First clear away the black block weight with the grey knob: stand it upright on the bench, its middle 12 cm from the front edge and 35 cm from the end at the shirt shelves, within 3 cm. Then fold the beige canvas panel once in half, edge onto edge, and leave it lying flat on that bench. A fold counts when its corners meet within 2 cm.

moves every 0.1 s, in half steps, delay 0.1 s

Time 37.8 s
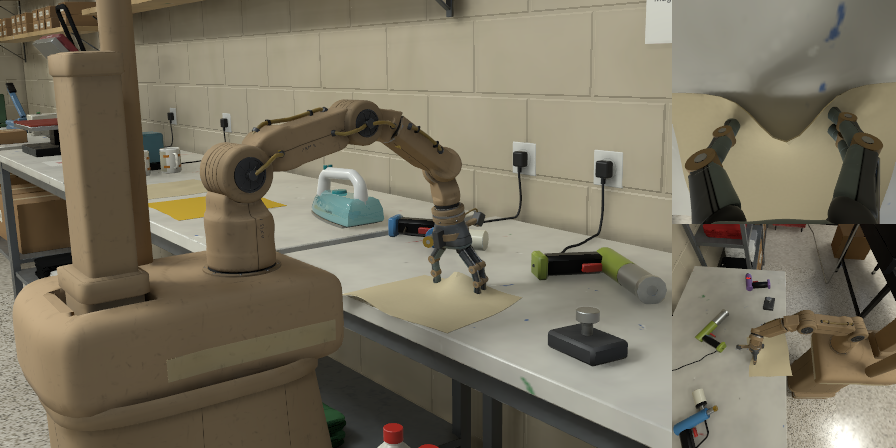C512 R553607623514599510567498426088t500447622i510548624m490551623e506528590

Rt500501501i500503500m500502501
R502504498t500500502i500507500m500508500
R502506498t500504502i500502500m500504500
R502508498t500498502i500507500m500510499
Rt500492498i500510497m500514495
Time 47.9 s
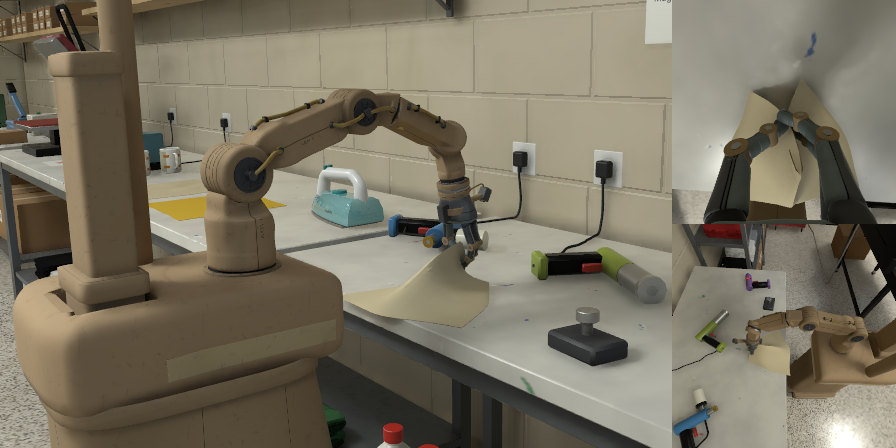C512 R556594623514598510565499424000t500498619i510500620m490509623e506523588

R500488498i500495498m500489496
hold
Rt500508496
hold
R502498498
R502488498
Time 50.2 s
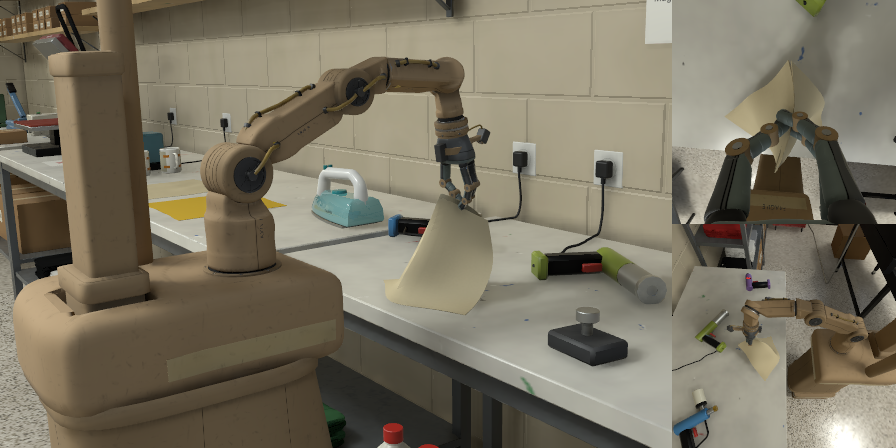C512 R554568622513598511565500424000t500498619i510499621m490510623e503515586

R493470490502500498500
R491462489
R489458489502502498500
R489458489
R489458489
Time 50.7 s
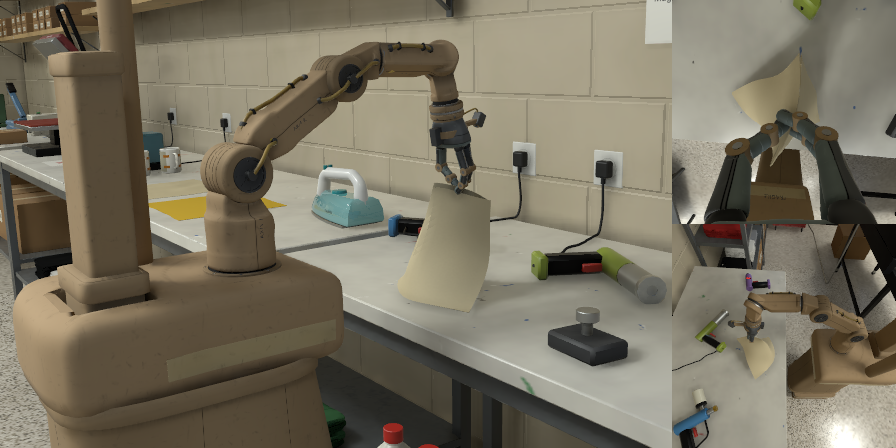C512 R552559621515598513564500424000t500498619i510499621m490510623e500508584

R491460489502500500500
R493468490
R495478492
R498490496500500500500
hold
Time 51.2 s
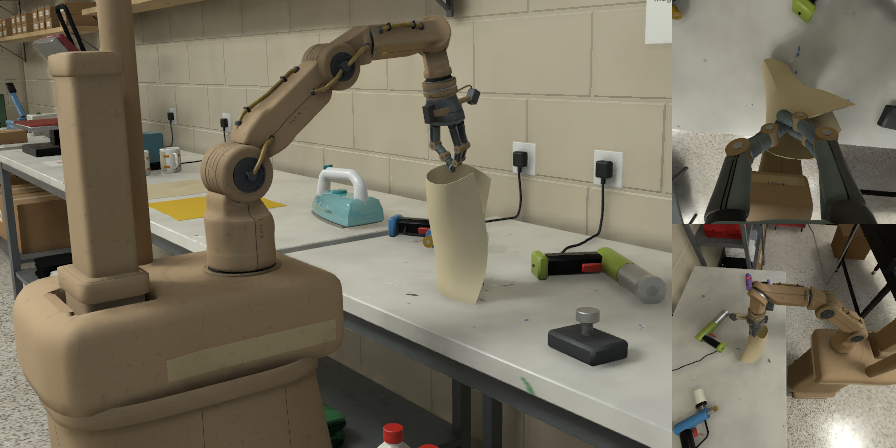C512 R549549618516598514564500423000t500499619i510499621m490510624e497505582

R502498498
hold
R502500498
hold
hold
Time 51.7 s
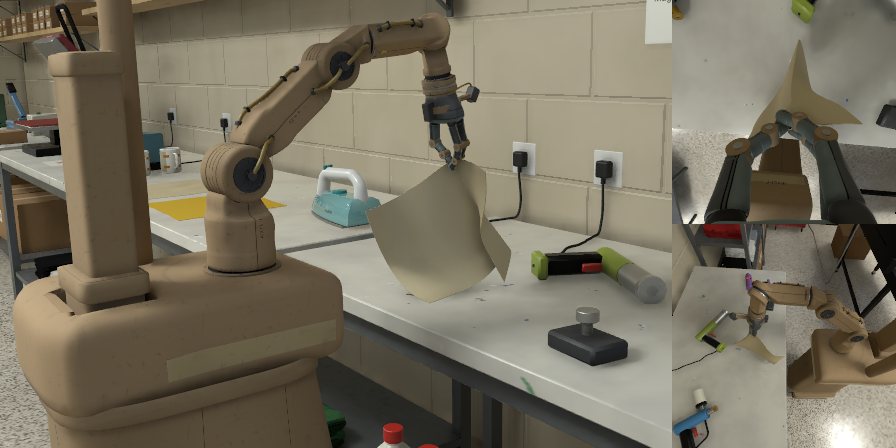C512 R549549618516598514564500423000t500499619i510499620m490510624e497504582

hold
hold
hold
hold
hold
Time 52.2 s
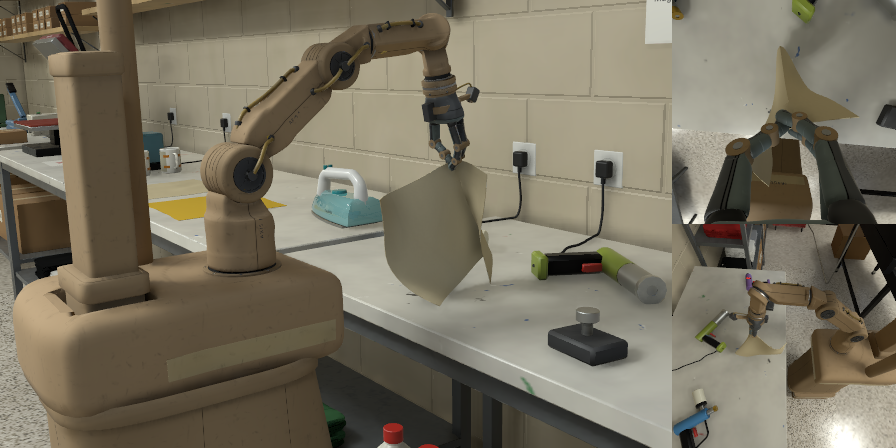C512 R549549619516598514564500424000t500499619i510499620m490510624e497504582

hold
hold
hold
hold
hold
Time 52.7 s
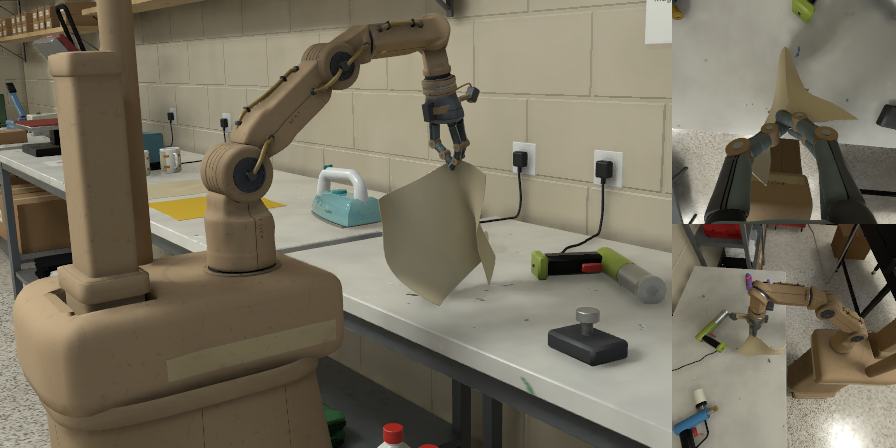C512 R549549619516598514564500424000t500499619i510499620m490510624e497504582

hold
hold
hold
hold
hold
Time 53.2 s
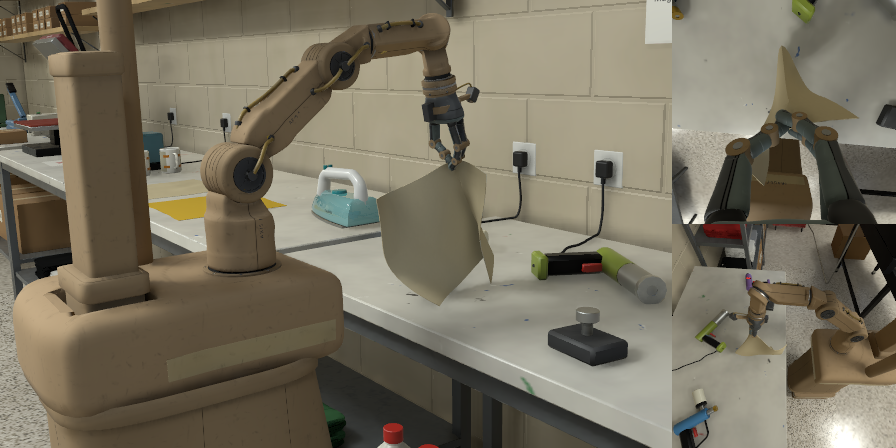C512 R549549619516598514564500424000t500499619i510499620m490510624e497504582

hold
hold
hold
hold
R496490496500496500500
R488482495500490500500
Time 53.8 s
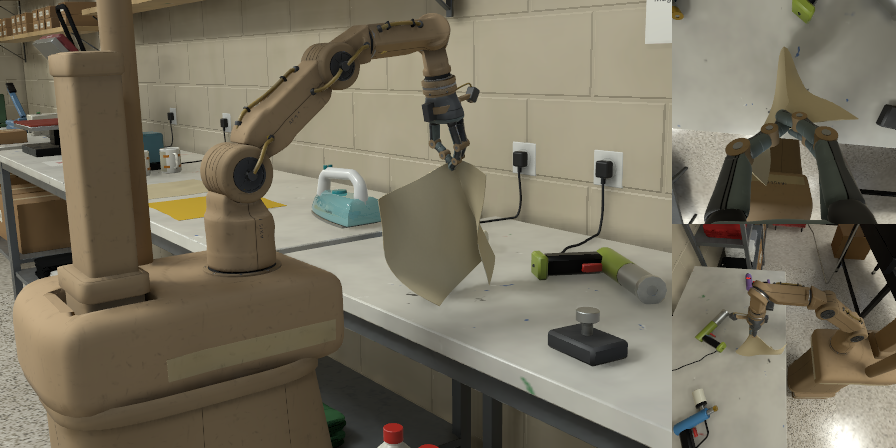C512 R549549619516598514564500424000t500499619i510499620m490510624e497504582

R478484506500482500500
R469490518500474500500
R464496525500470500500
R462500529500468500500
R460500531500468500500
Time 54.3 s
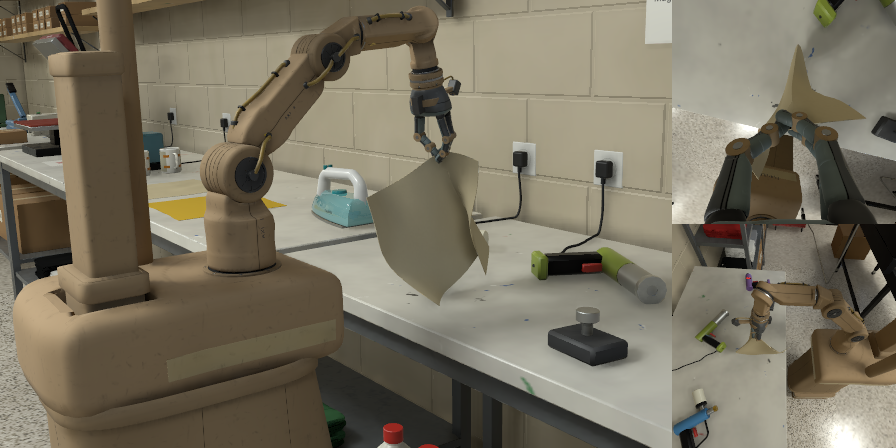C512 R543545621514598516576500435000t500499619i510499620m490510624e493500582

R460498529500468502500
R462500529500468502500
R462500531502468502500
R460500531502468502500
R462500529500468500500
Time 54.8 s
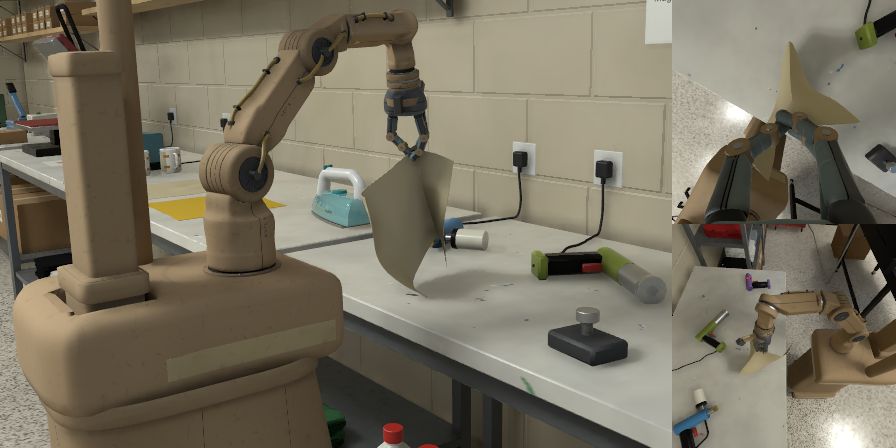C512 R531546631508598519593500464000t500499619i510499620m490510624e488499584

R462500529500468500500
R460498531500468502500
R462498531502468502500
R462500531502468502500
R464500529500470502500
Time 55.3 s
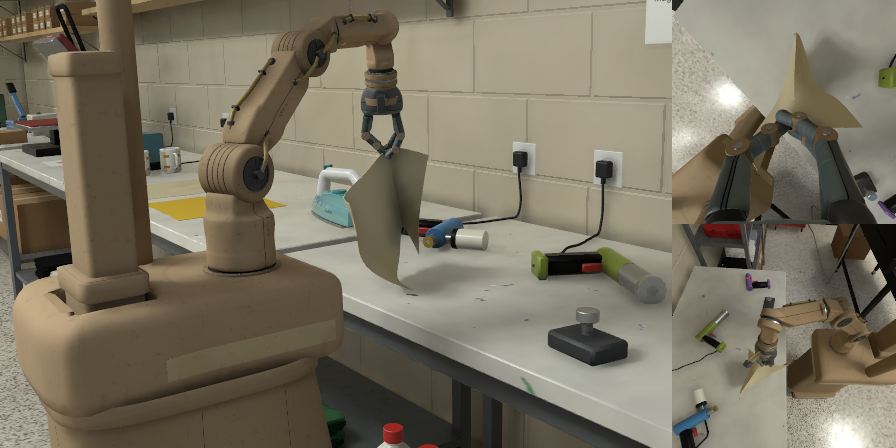C512 R519545640502598521600500495000t500499619i510499620m490509624e485499588

R468500526500472500500
R475500518502480500500
R485500511502488502500
R494498504500494502500
R500498500500498500500
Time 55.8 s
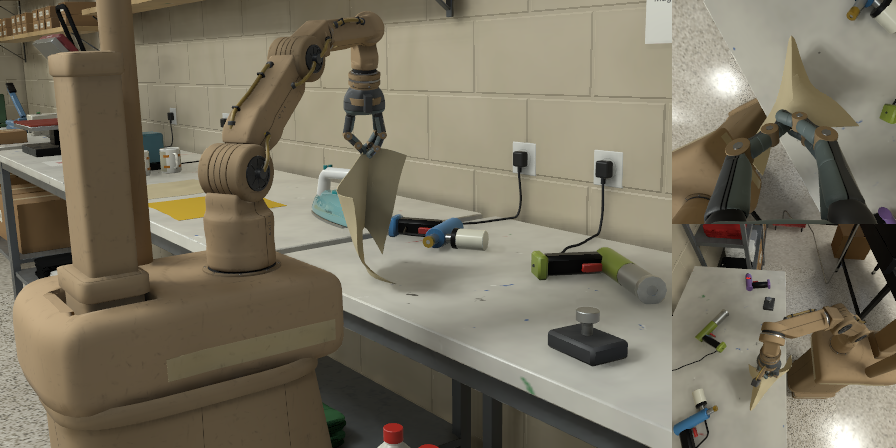C512 R511546647497598521599500517000t500499619i510499620m490509624e484502592

R502500498
hold
hold
hold
hold
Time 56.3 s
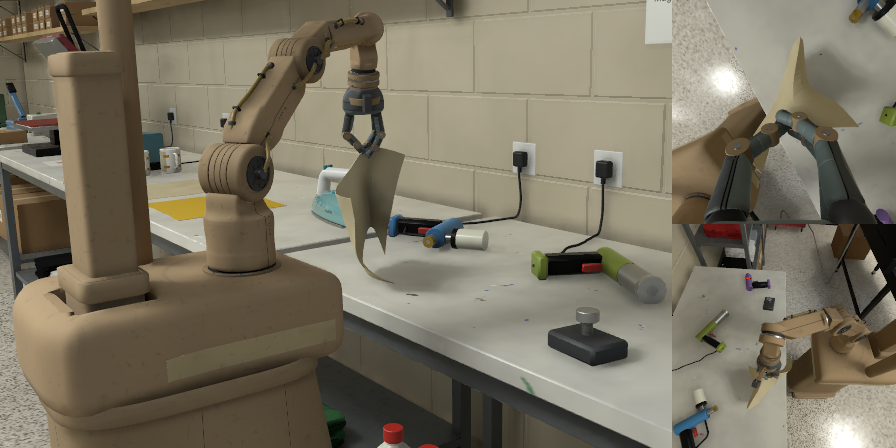C512 R511546647496598520598500518000t500499619i510499620m490509624e484502592

hold
R497490492500504500500
R493480486500508500500
R488466479500514500500
R486456473500520500500
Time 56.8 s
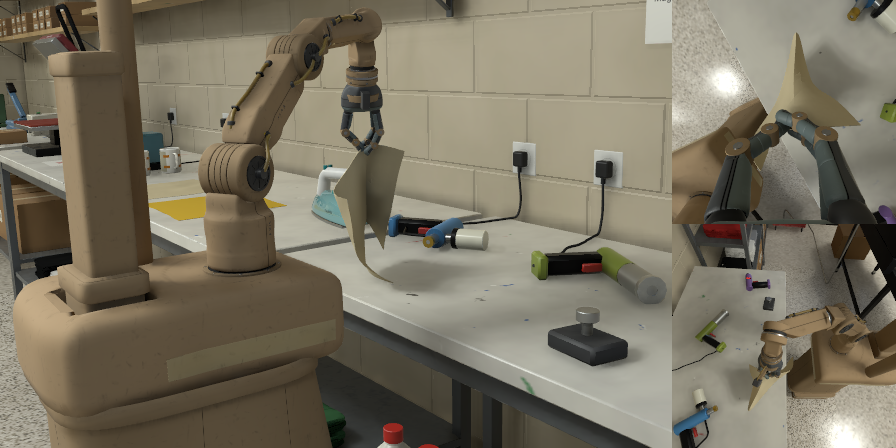C512 R510543646497598521599500515000t500499619i510499620m490509624e483500591

R490456471500522500500t500509495i500494497m500487494
R500464468500524502500t500508496i500495498m500488495
R524488472500522502500
R544516477498520500500
R555530480500516500500
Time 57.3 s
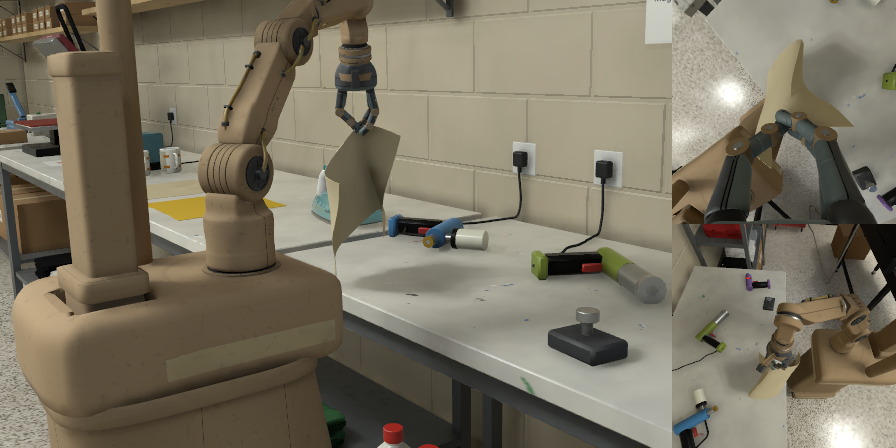C512 R508534639501598521600500496000t500499619i510498620m490509624e480495585

R555536482500514500500t500509495i500494497m500486494
R553540484500514500500t500512493i500492495m500484492
R551542486502514498500t500515491i500490494m500481491
R551542486502512498500t500517489i500488493m500479490
R549542486502510498500t500519487i500487492m500477488
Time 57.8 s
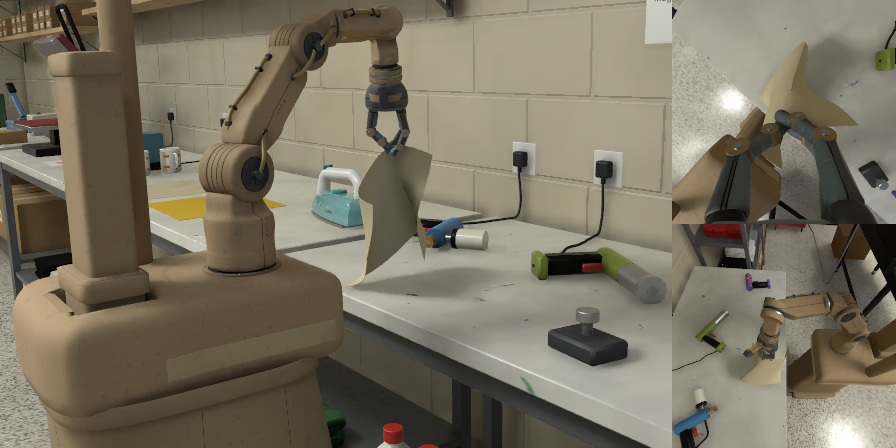C512 R524545634504598521598501480000t500499619i510497620m490510624e485497584

R549544486502510498500t500522484i500485490m500475486
R549546486502512498500
R549544486502512498500i500486491
R547544487502510498500
R547544487502510498500
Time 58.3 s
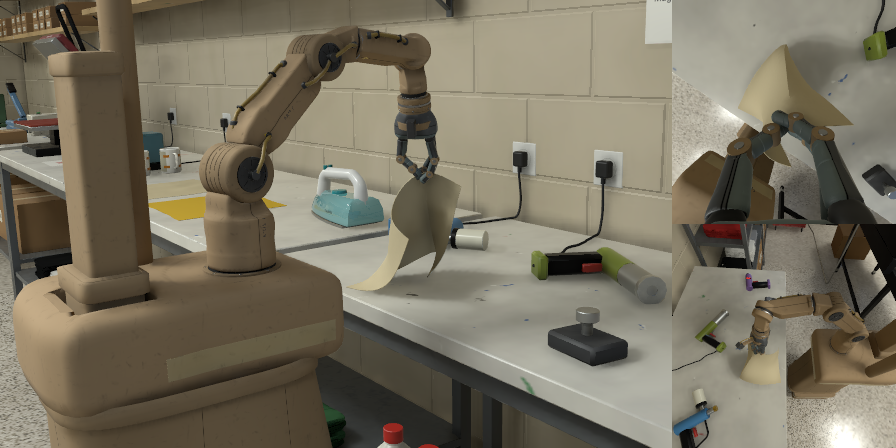C512 R537557630507597522595500469000t500500619i510495619m490510624e493502584

R545542487500510498500
R535532489500508500500m500474486
R524520492502506500500
R512510497t500519486i500490493m500476487
Rt500514491i500494497m500481491
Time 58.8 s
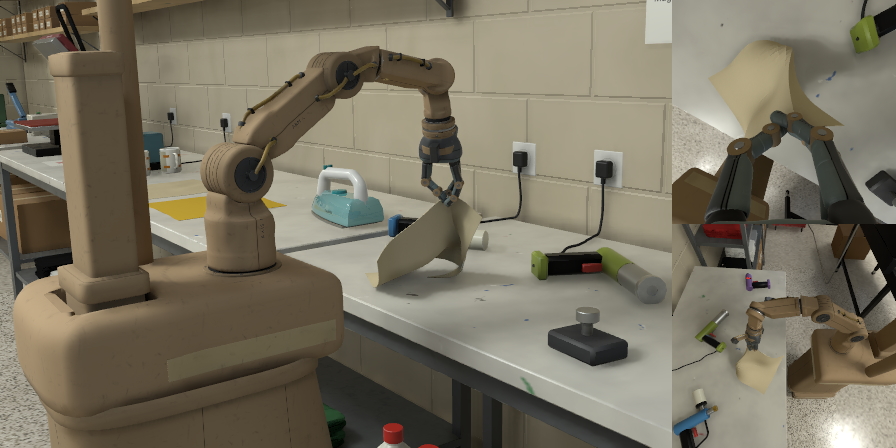C512 R547567628508597522593501462000t500500619i510494618m490510624e499508584

Rt500509496i500499500m500485494
Rt500508496m500486494
hold
Rm500485494
hold
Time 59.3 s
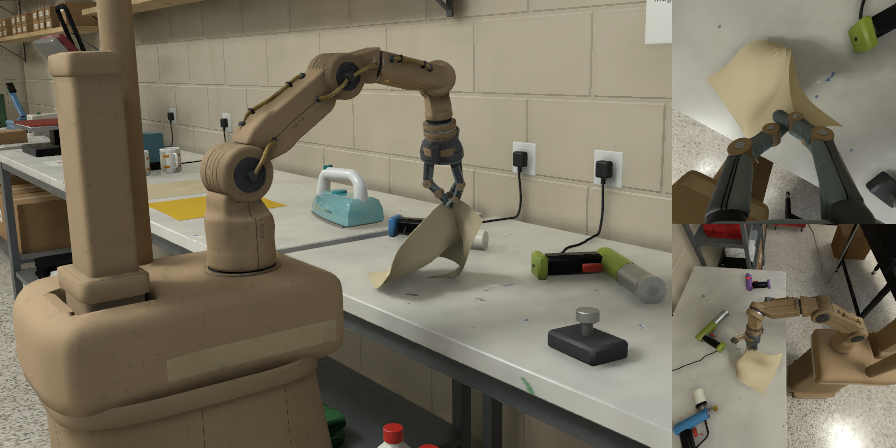C512 R548568628509597523592500462000t500500620i510496620m490510624e499508585

R502500498
hold
R500494498t500509495
R498484496
R494470494
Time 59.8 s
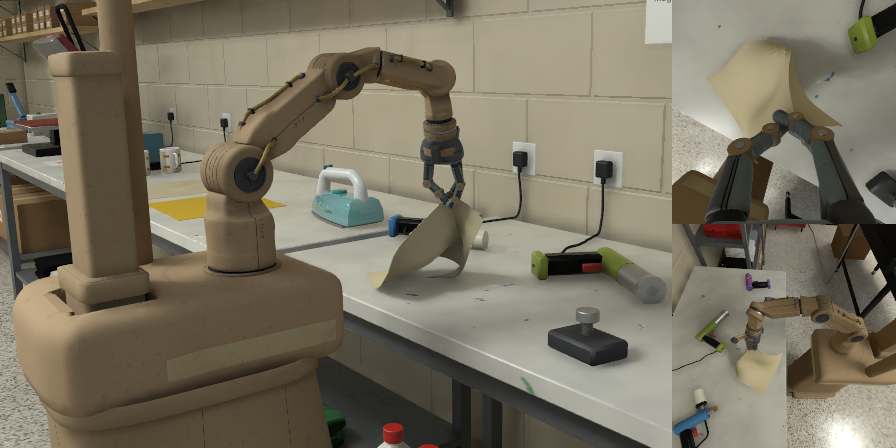C512 R548568628509597523592500462000t500499620i510496620m490510624e499508584

R487456493
R485446493
R485442493t500510494i500496497m500484493
R487446487500502502500t500513492i500493496m500482491
R492458473502504504500t500516490i500491494m500479490
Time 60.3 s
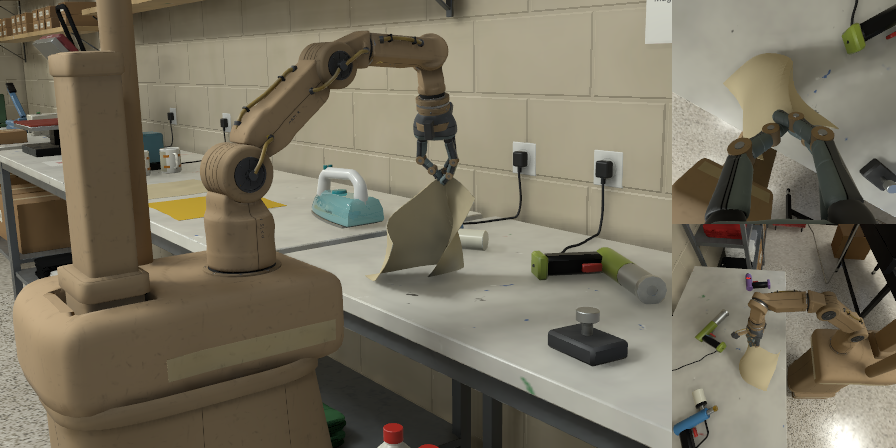C512 R545556627510597523592500461000t500499620i510496620m490510624e496504583

R499480460503504508500t500518488i500489493m500477488
R508506449503506512500t500514491i500493495m500480490
R516526445505508514500t500509496i500497499m500485494
R520534444505510512500t500510495i500497498m500484493
R522538450505510510500t500513492i500494496m500482491
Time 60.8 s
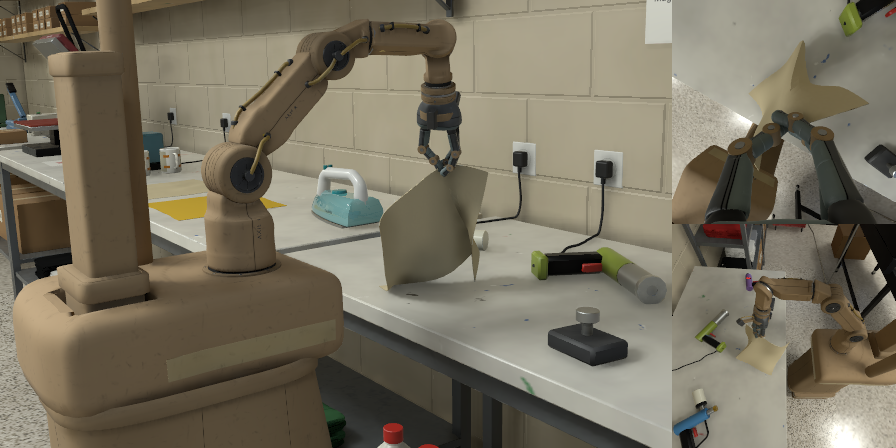C512 R545552616503597526590509457000t500500620i510495619m490510624e496500576

R525542456505512508500t500516489i500491494m500479489
R527546462504514506500m500478489
R530550468504512504500t500516490i500491495
R530552470504512502500t500518488i500489494m500476488
R530550472504514502500t500520485i500487492m500474486
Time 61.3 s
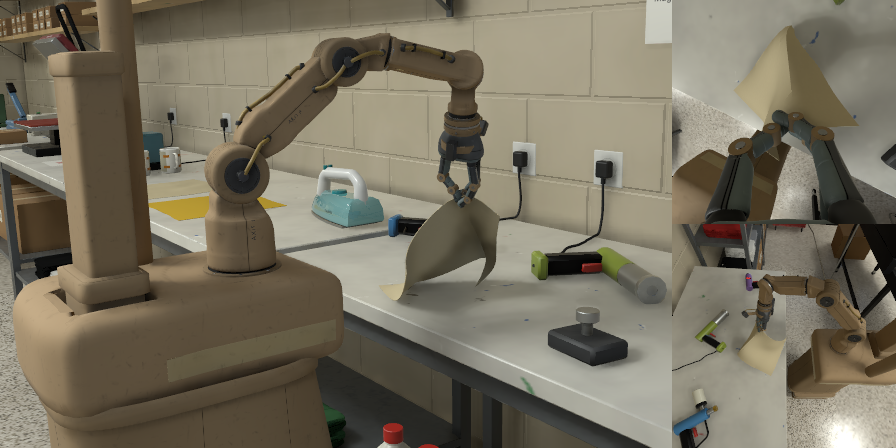C512 R552564604499595531583517448000t500500620i510495619m490510624e502504571

R526546474504514502500t500522483i500486490m500472485
R520534478502510502500
R513522487502506500500
R508510493t500519487i500491494m500475487
Rt500513492i500496498m500480491
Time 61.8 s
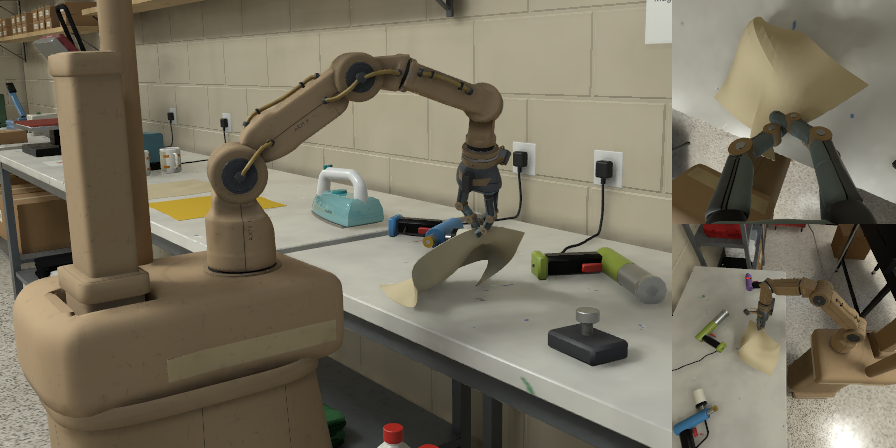C512 R558575598501594534577521440000t500500620i510493618m490510624e507509568

Rt500508495i500499500m500484493
R500500500
Rt500509495
hold
hold
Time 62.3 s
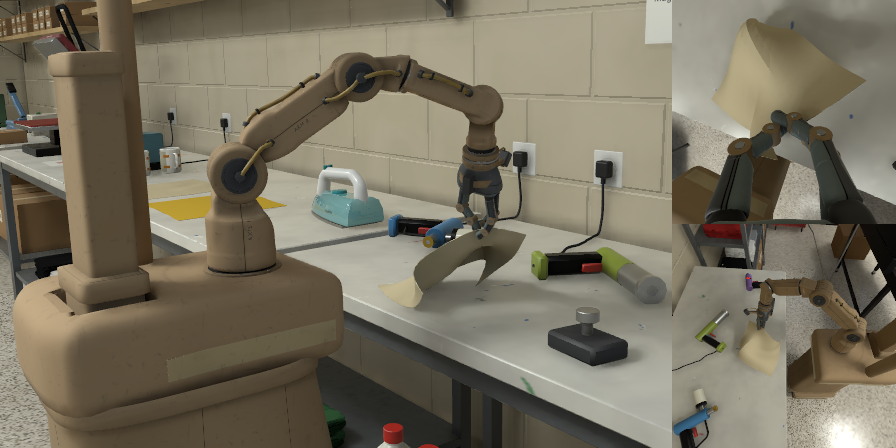C512 R558575598501594534577521440000t500500620i510494619m490510624e507509568

hold
R498490496498504500500
R491480493496508498500
R483464485492516497500
R476448480490522497500
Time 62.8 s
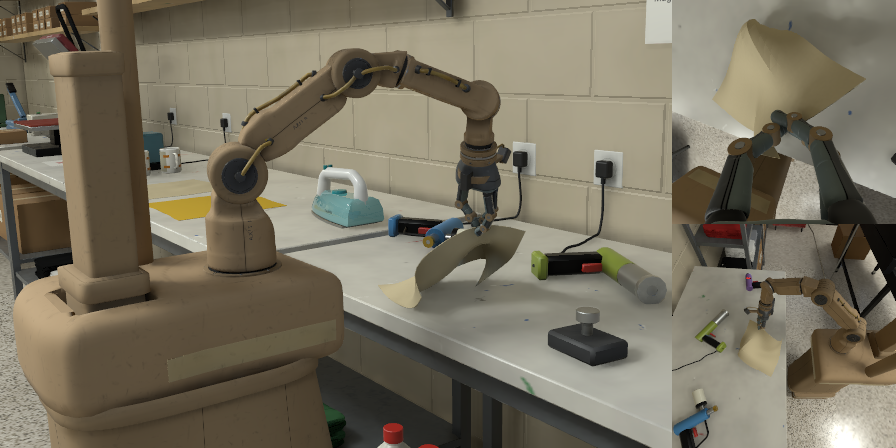C512 R557573598503594533576519437000t500500620i510494620m490510624e505506568

R474440476488526497500t500511494i500497498m500483493
R472438474486528495500t500513492i500495496m500481491
R472438474486530495500t500516490i500492495m500478490
R472438474488532497500t500518488i500490494m500476488
R476440470488534499500t500520485i500488492m500474486
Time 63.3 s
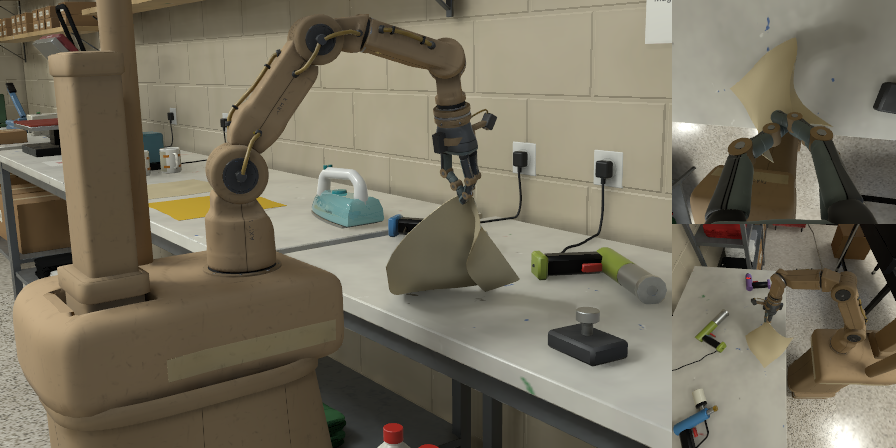C512 R549557591515597519558507419000t500500620i510494619m490511625e491493566

R480444467490534501500t500522483i500487491m500472484
R484448467494534500500
R487452465496536500500
R489456463498538500500
R491460465498538500500
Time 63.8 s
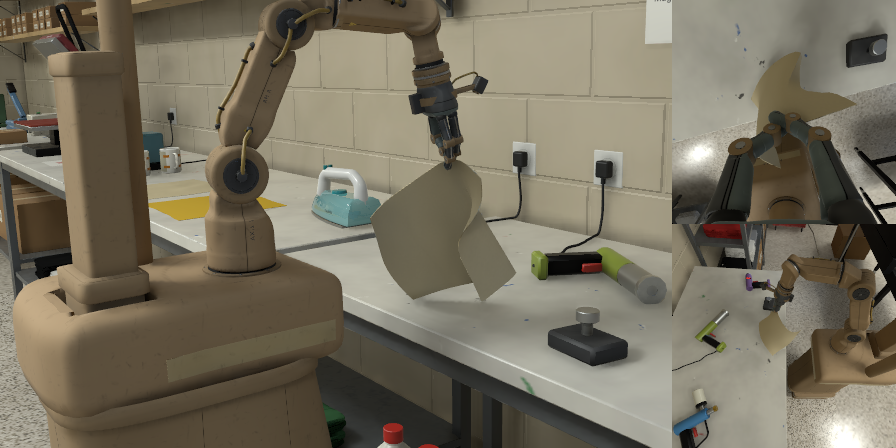C512 R544542582520598507529501404000t500501619i510492618m490511624e481488564

R494466470498536502500
R495476482500534502500
R501500512500524502500
R505524540498514500500
R508538554498510500500
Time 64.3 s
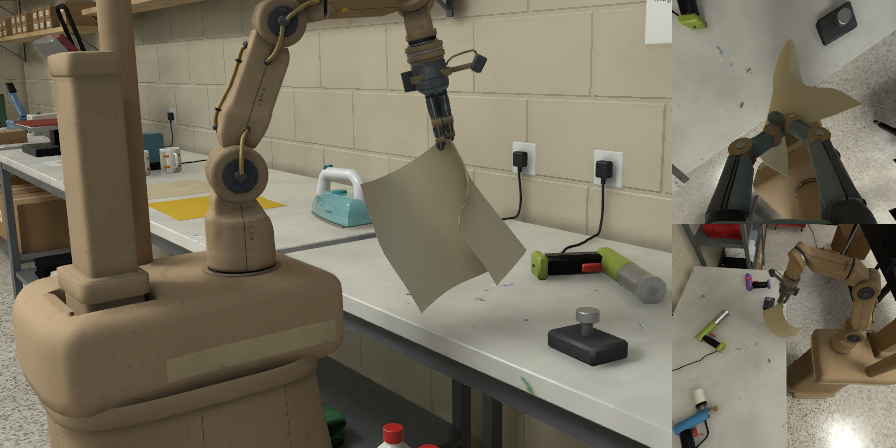C512 R541535578521598500497501400000t500501619i510491618m490511624e479488563

R508540558
R508540556502502500500i500490493
R508542554
R508542554502500498500
R508542554
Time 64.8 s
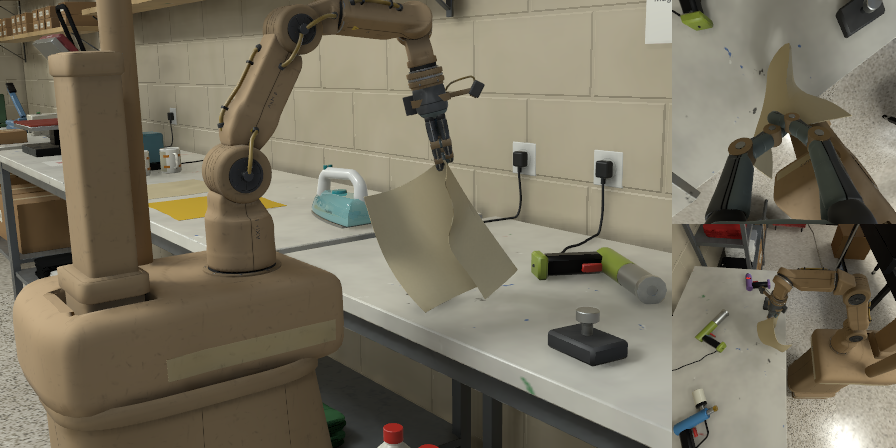C512 R543546593521598498492499400000t500501619i510491618m490511624e484491570

R506544554502498498500
R508544554
R508542554
R508542554502498498500
R508542554502496498500
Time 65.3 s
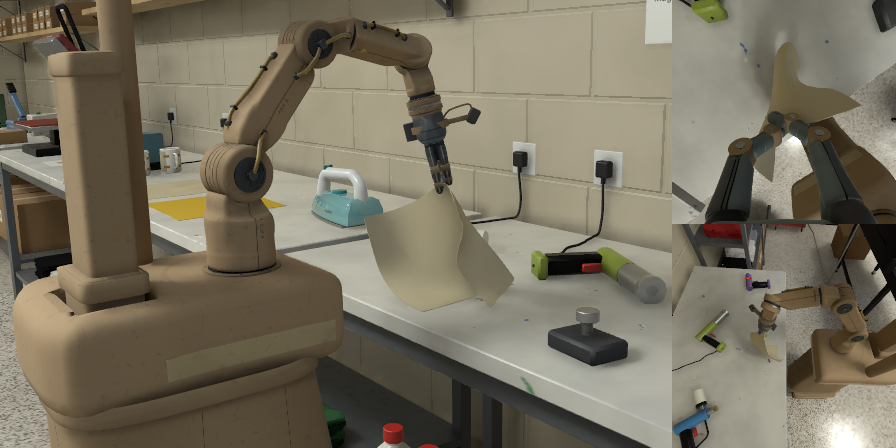C512 R544557607522597497493499400000t500501619i510491618m490511624e489497579

R508542554
R510544551502498498500
R510542549
R507530540
R504520526
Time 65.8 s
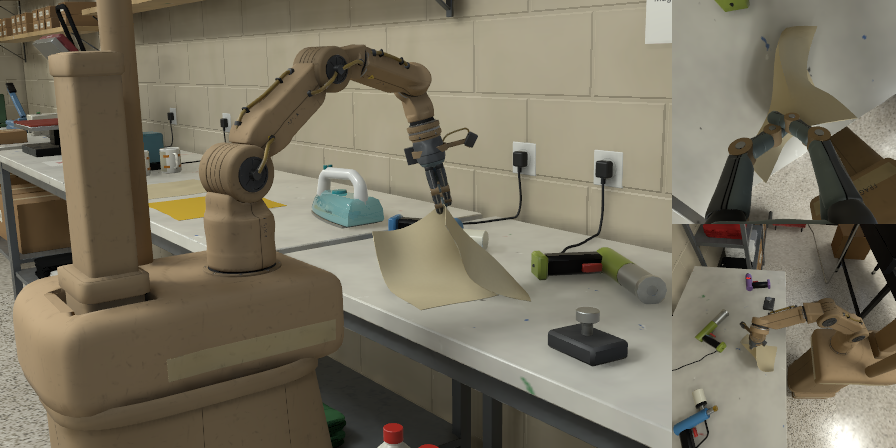C512 R546569622524597498494499400000t500501619i510491618m490511624e494507589

R503510512502498498500t500519486i500492494m500474486
Rt500514491i500496497m500478489
Rt500509496i500501500m500483493
Rt500508496m500484493
hold
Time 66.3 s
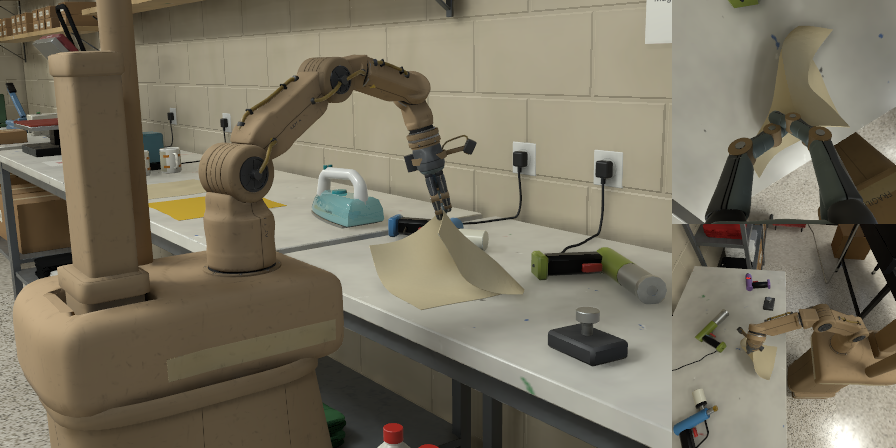C512 R547573627525597498495500400000t500501619i510493618m490511625e495510591

hold
hold
R502500500
R499506508502496500500
R495512518502490498500
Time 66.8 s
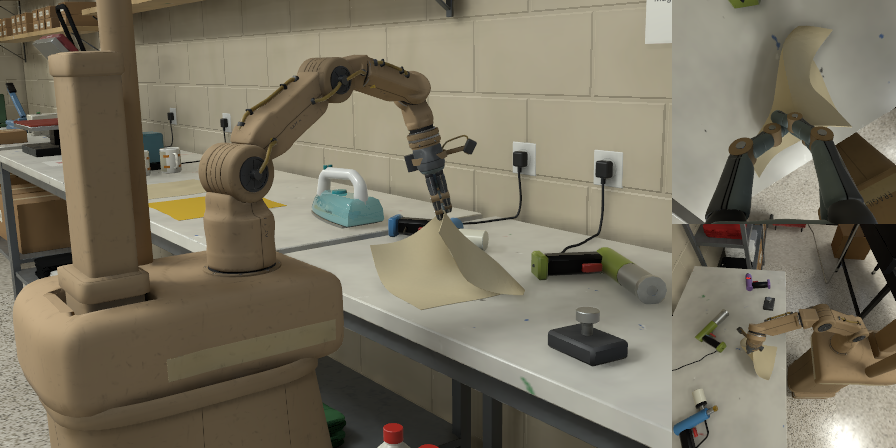C512 R547573628525597499495500400000t500501619i510494619m490511625e495510591

R492520533500484496500
R491528545500480494500
R490530549501476492500t500509495i500497499m500482492
R489532547501474490500t500512492i500495497m500480490
R489532545501474492500t500515491i500492496m500478489
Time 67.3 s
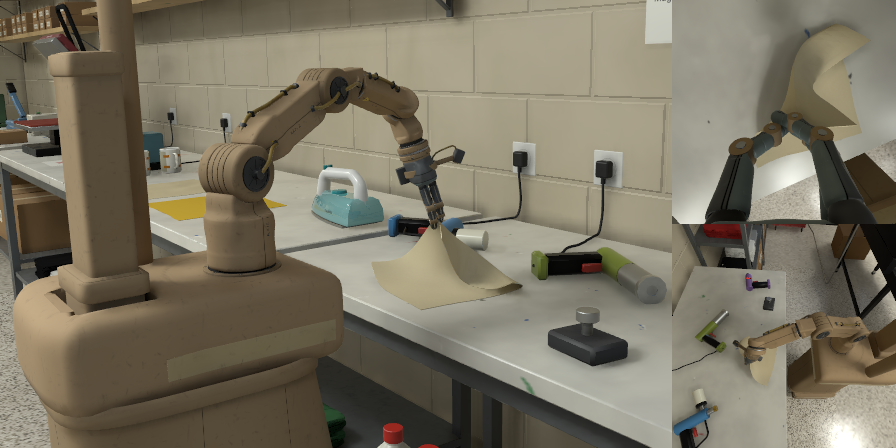C512 R544580639530595504514499401000t500501619i510494619m490511625e494514596

R489532543501474492500t500517488i500491494m500476487
R489534539499472490500t500519486i500489493m500474486
R491534537499472490500t500521484i500488492m500471484
R490532533499472492500
R492530529499474492500
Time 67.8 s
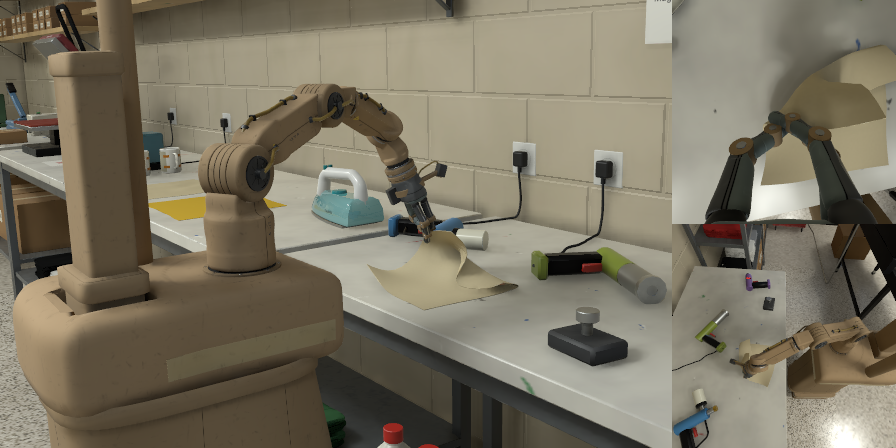C512 R541589651536593511539496408000t500502619i510492618m490511625e492521602

R494524523500480494500t500519486i500491494m500473486
R497514514500488496500t500517488i500493495m500475487
R498506504500494498500t500511493i500498499m500480491
R500500500t500507496i500501500m500484493
hold
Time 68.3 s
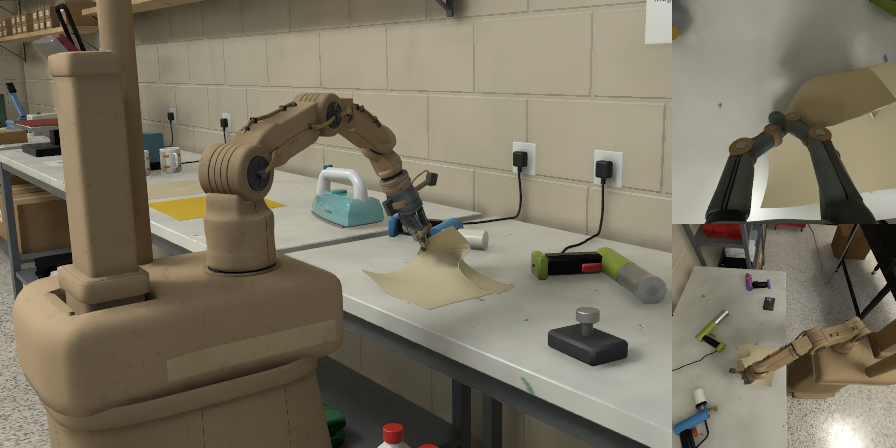C512 R540594655538591515550493414000t500501619i510493619m490511625e491525604

hold
Ri500498499
hold
hold
hold
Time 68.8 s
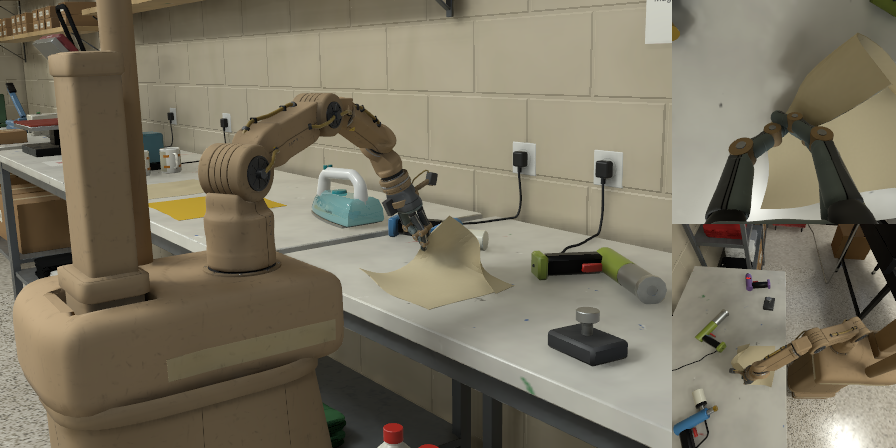C512 R540594655538591515550493414000t500501619i510494619m490511625e491525604

hold
R502502498t500505497i500501500m500486494
R502504498t500493501i500512503m500496497
R502506498t500480503i500524504m500508498
R500506498t500478503i500528504m500512498
R500504498t500475504i500527505m500514499
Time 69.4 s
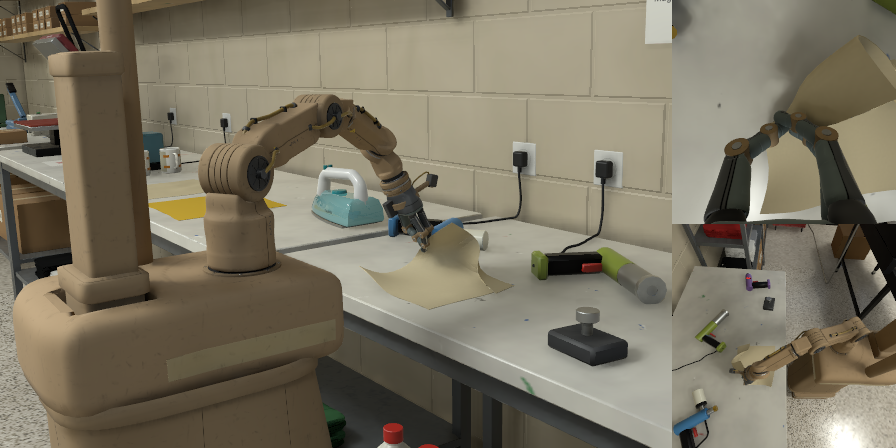C512 R540595655538591515550493414000t500495619i510501619m490513623e491525604

Rt500487501i500521502m500511499
R500500500i500514500m500507499
R498498502t500499500i500511500
R494488502
R488476501500498502500m500498500
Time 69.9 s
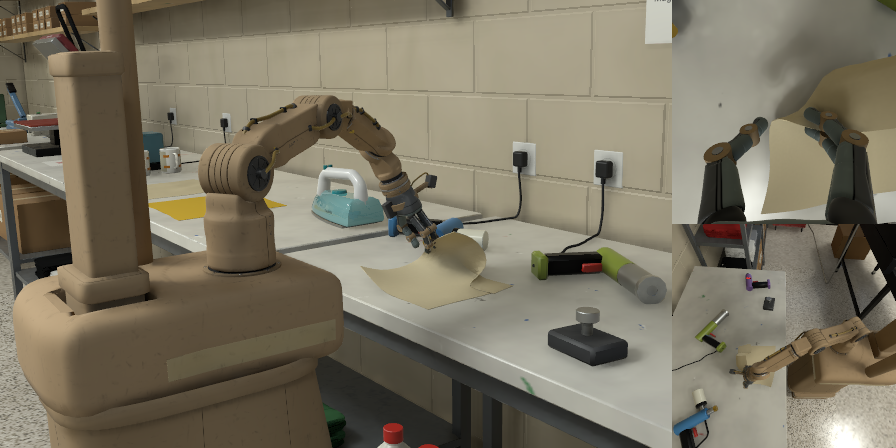C512 R539595656538591515550493414037t500476622i510527623m490528622e491526604

R480462499498494502500i500502500m500496500
R478448498498492502500i500499501m500495501
R479446493496488502500i500498501m500495501
R483450489494482502500t500494500i500503500m500501500
R491458483490476501500t500489500i500510500m500509500
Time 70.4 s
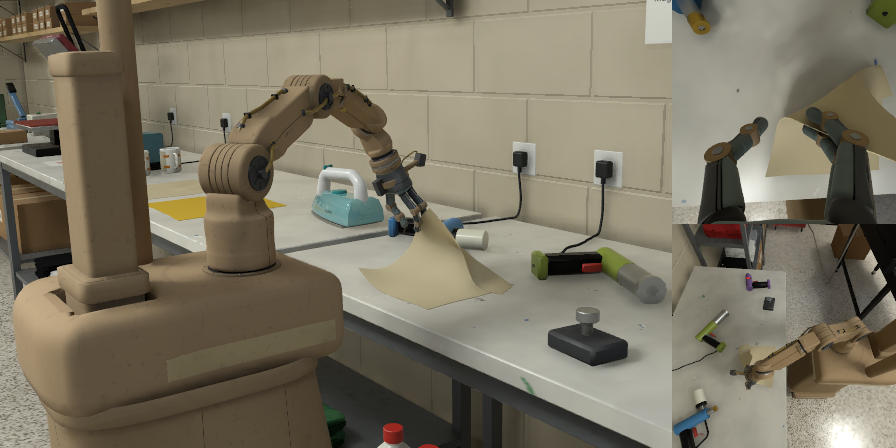C512 R534583655536592516558492419036t500476622i510528623m490525623e487517602

R500466478488470499500t500487500i500514499m500514500
R506474475488466497500i500513499m500514500
R510478473488466497500i500509499m500511499
R510480473486466497500i500499500m500502500
R510480475486466497500i500495501m500498500
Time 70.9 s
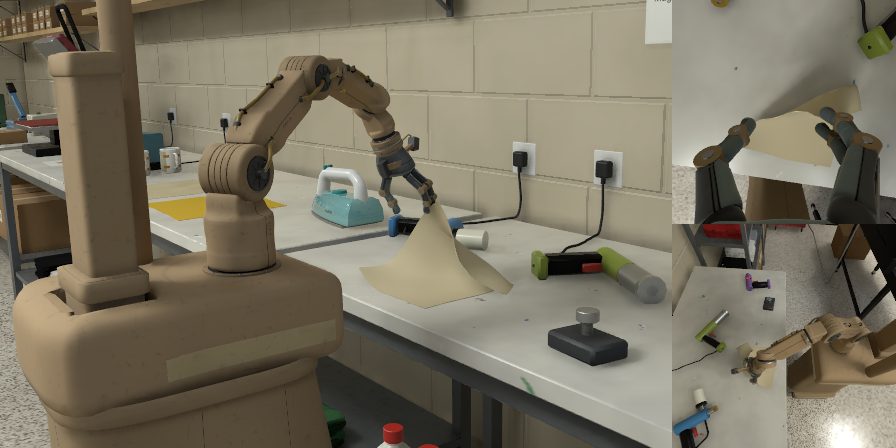C512 R534574649533593516579482441064t500463622i510543623m490540623e487509597

R510482475488468495500m500496500
R510484475488468495500i500496500
R512486473488466495500
R512488475488466495500
R512490475487466493500
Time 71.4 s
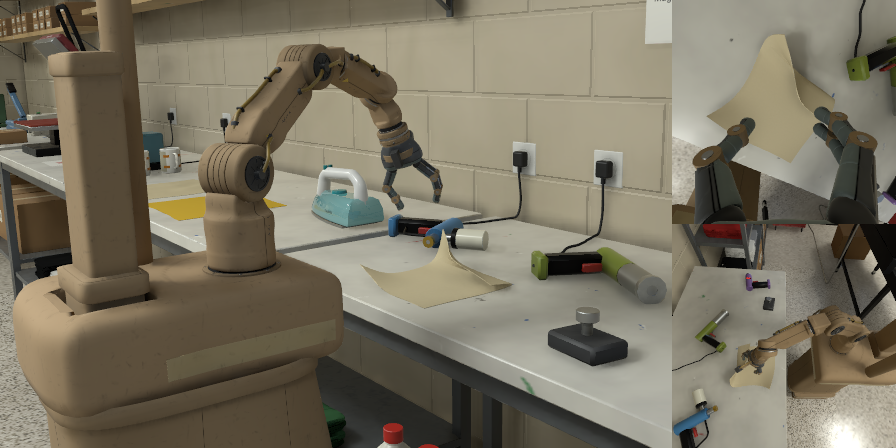C512 R537570643532593515592473472060t500463622i510537623m490537623e487505593

R514492475489466493500
R514492477489466493500
R516494477489466491500
R516498477491468491500
R516498477491468491500
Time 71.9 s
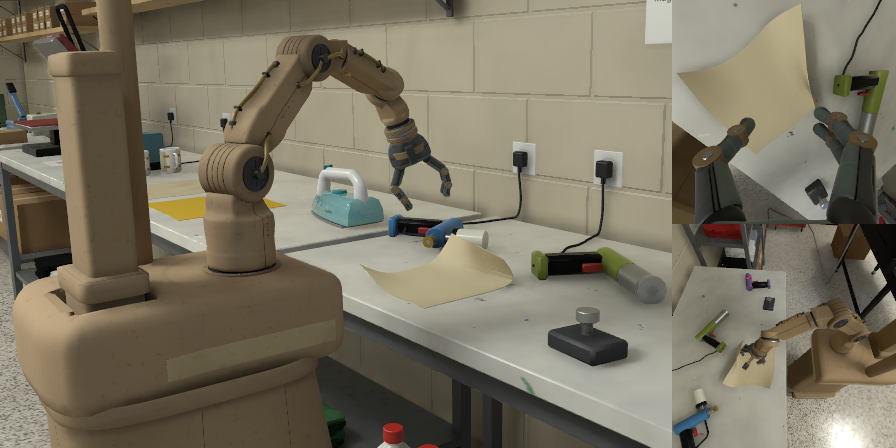C512 R540568637534592517593464507059t500463622i510536623m490537623e487501589

R516498477489466491500
R516500477489466491500
R517500479491468493500
R515500481493472492500
R511500485496480494500
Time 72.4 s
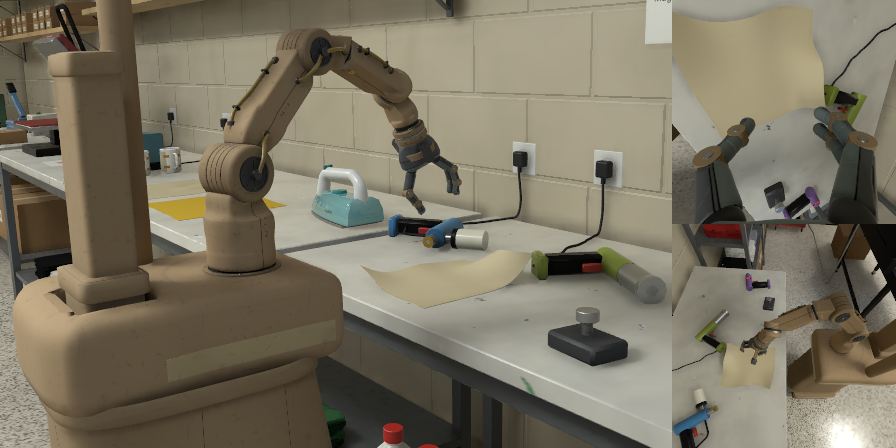C512 R544568631536591520584459536059t500463622i510536623m490537623e488499584

R507500491496488496500
R504500496
hold
hold
hold
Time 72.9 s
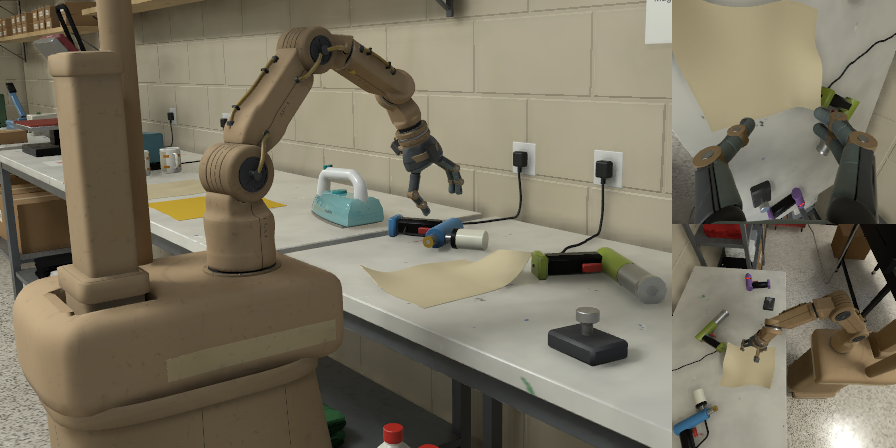C512 R546568629537591521578458546059t500463622i510536623m490537623e488498583

hold
R498512500498500504500
R494528500495500508500
R490548503491498517500
R486566503488498523500
R484578503486498525500
